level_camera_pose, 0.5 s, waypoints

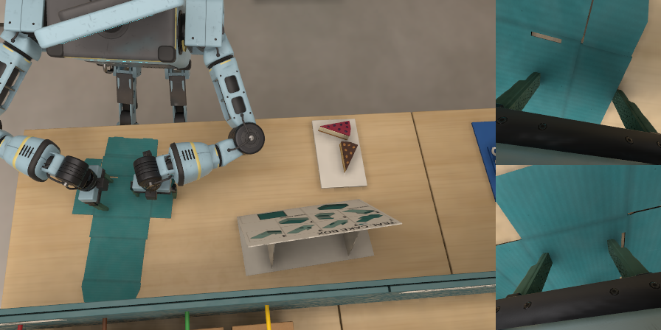R -397 1334 424, 21 98 -1, 3 0 100, 85. L -237 1335 428, -4 100 0, 100 4 -2, 110. Base. Camera 2090, 5 93 37, 100 -5 0
R401833356521598499503500600085 L441834357496600500600504498110 B500500500

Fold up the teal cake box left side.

R401836356521598498504501600085 L440831357496600500600504498110
